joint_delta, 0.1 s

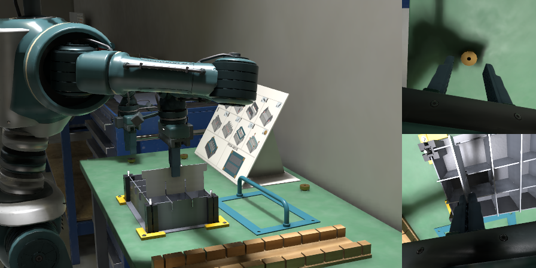R joints 86 42 -100 132 -101 82 -80, 305 -126 130, 0 0 -100, 16 99 0, 1. L joints 87 74 -114 97 -94 64 20, 408 430 49, 0 0 -100, -7 -100 0, 46. Torso joints 478. Base. Camera -262 -1315 529, 46 86 -23, 88 -48 -3

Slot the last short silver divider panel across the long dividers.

R487499491495481493501499 B500500500
